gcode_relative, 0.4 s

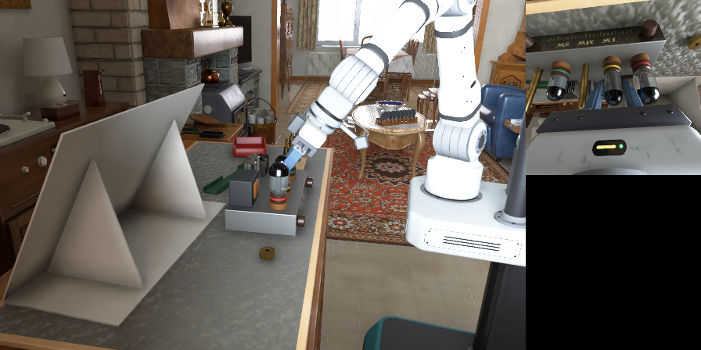R 430 464 1042, 57 8 -82, -15 99 0, 37. Camera 201 1258 1333, 30 -89 -34, -95 -32 0

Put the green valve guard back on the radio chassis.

G91 G1 X-21.9 Y-3.2 Z32.9
